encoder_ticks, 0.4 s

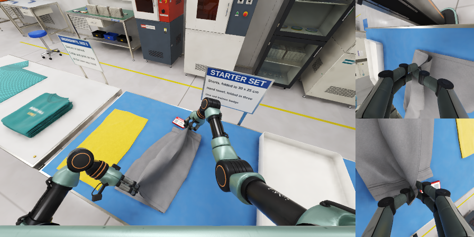R joints 33 -10 64 14 -87 -46, 614 -64 94, 13 39 -91, 60 70 38, 0, tips 0 -6 146, 12 5 147, -12 5 148. L joints -20 34 130 74 -100 -78, 251 176 160, -24 -61 -76, 23 72 -65, 0, tips 0 4 142, 12 -2 143, -12 -7 145. Torso joints 799. Base. Head 0 50. Camera 130 1 756, 64 0 -77, 0 -100 0
2422,1937,2775,2209,1053,1523,0,0,-6,146,12,5,147,-12,5,148,1821,2436,3526,2891,910,1158,0,0,4,142,12,-2,143,-12,-7,145,799,0,0,2048,2049,2618

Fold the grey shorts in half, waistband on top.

2447,1932,2699,2227,1099,1507,0,0,19,132,12,-13,138,-12,-15,137,1824,2404,3518,2748,871,1098,0,0,-10,135,12,7,139,-12,8,138,799,0,0,2048,2049,2618
